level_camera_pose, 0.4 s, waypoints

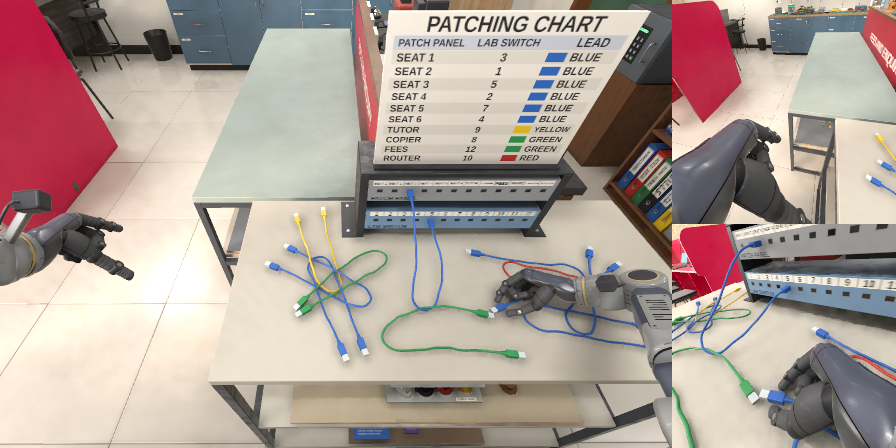R 383 658 363, -66 71 -26, -36 0 93, 11, tips 15 28 124, 15 64 125, 6 44 74, -10 40 66, -22 39 60. L -368 433 344, 45 85 28, 53 0 -85, 72, tips 15 12 123, 15 -106 124, 6 -44 74, -10 -40 66, -21 -39 60. Base. Head 0 47. Camera 1494, 0 73 68, 100 0 0
R596664341434571474464500593011t500500500i500500500m500500500r500500500l500500500 L408608336545585528553500415072t500500500i500500500m500500500r500500500l500500500 B500500500 E500500

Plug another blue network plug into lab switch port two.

R595666341434571474464500593002t500505500i500493500m500500501 E499500
